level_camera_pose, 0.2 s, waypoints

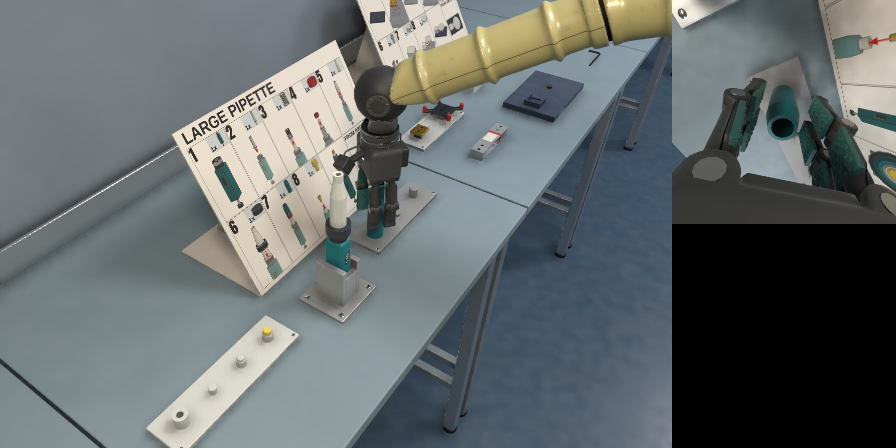R 71 690 855, 0 100 0, -28 0 96, 48. Camera 1554, 0 65 76, 100 0 0
R518672464500600500472500596048

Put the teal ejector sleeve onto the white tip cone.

R518673464500600500472500596048
